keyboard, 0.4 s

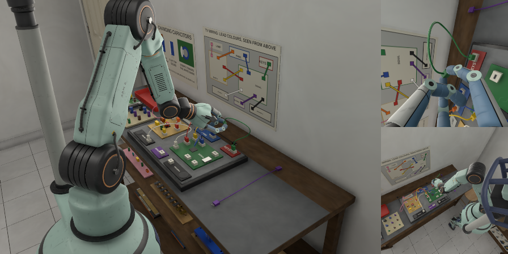R 79 592 1075, 76 53 37, -59 81 5, 22, tips 0 29 101, 15 4 146, -12 3 146. Base. Camera 758, -4 49 87, 100 8 0

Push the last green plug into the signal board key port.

> a17 f50 s22 k17 q14 l3 x15
